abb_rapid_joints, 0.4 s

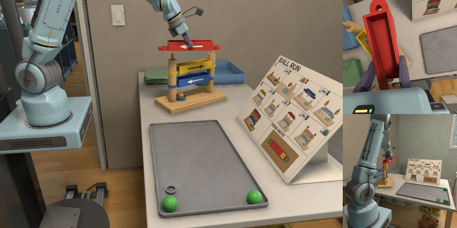R joints 17 23 41 104 143 -41 63, 611 106 299, 54 -2 -84, -2 -100 1, 49. Torso joints 516. Base. Camera 403 -910 496, 12 89 -44, 99 -13 0
MoveAbsJ [17.2,22.7,40.9,103.7,143.1,-40.6,63.3], vmax, fine, tool0;
g_MoveTo 49.0;
Set_torso [516.3];
Set_base [0.0,0.0,0.0];

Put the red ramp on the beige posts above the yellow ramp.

MoveAbsJ [20.6,29.8,51.1,96.1,146.8,-42.6,44.2], vmax, fine, tool0;
g_MoveTo 39.7;
Set_base [0.0,0.1,0.0];
